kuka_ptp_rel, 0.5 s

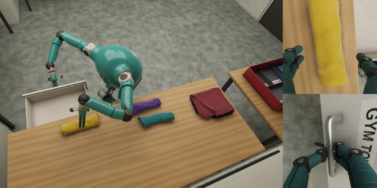R joints 37 98 -31 111 143 -29 -78, 489 -286 677, 35 69 -64, 28 58 77, 0, tips 0 -3 143, 12 0 144, -12 1 144. L joints 109 76 -45 109 93 -100 113, 541 213 896, 23 -9 -97, -59 -81 -6, 114, tips 0 66 146, 12 -65 147, -12 -65 147. Torso joints 277. Base. Camera 736 854 2130, -45 -32 -83, -68 73 8

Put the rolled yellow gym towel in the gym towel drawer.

L: PTP_REL {A1 2.09, A2 -6.47, A3 -3.28, A4 -9.89, A5 -0.81, A6 -3.40, A7 4.55}
L: GRIP(114.5)
L: SET_thumb({thumb_x 0.0, thumb_y -1.2, thumb_z 0.0})
